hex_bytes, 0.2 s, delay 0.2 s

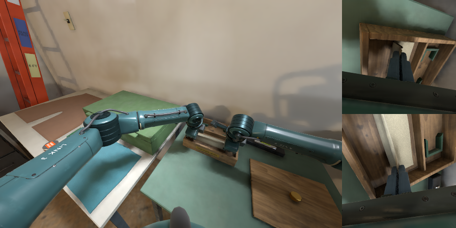R 272 428 365, 21 90 38, 44 -43 79, 2. L 130 429 440, 22 90 38, 44 -44 79, 2. Base. Camera 481, 0 56 83, 100 0 0

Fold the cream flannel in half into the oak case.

8017EC804800800800FFF7FC7ED806800800800FFF800800800
